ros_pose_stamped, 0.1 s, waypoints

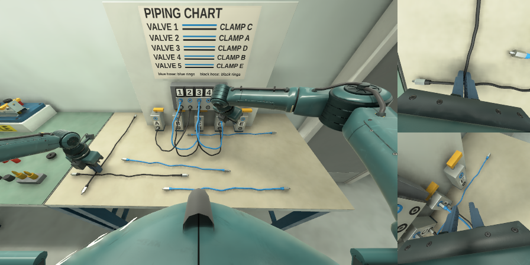R 589 -154 167, 41 -38 -83, -69 -72 -1, 25. L 421 464 12, 0 0 -100, -15 -99 0, 5. Base. Head 0 45. Camera 110 -1 564, 71 0 -71, 0 -100 0
right_pose: {position: {x: 0.5891, y: -0.1537, z: 0.1671}, orientation: {x: 0.886, y: -0.360, z: 0.274, w: 0.104}}
right_gripper: {position: 0.0253}
left_pose: {position: {x: 0.4211, y: 0.4643, z: 0.0120}, orientation: {x: 0.997, y: -0.074, z: 0.001, w: 0.000}}
left_gripper: {position: 0.0047}
base: {forward: 0.0000, left: 0.0000, turn_left: 0.000}
head: {pan: -0.001, tilt: 0.787}

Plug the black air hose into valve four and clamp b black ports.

right_pose: {position: {x: 0.5890, y: -0.1525, z: 0.1673}, orientation: {x: 0.886, y: -0.360, z: 0.274, w: 0.105}}
left_pose: {position: {x: 0.4211, y: 0.4543, z: 0.0220}, orientation: {x: 0.997, y: -0.074, z: 0.002, w: 0.000}}
left_gripper: {position: 0.0001}
base: {forward: -0.0002, left: 0.0002, turn_left: 0.000}
head: {pan: -0.001, tilt: 0.784}
